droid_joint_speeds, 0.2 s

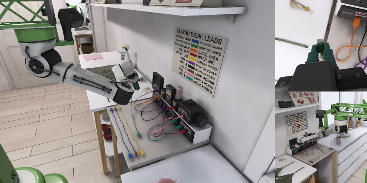R joints 26 64 -97 110 42 -81 63, 851 246 915, 38 17 -91, 40 -92 0, 18. Torso joints 460. Base. Camera 473 -799 1492, 30 82 -48, 94 -35 -1

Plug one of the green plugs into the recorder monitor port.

[-0.10, -0.07, 0.10, -0.28, -0.12, -0.13, 0.35, 1.00, 0.000, 0.000, 0.000, 0.00]
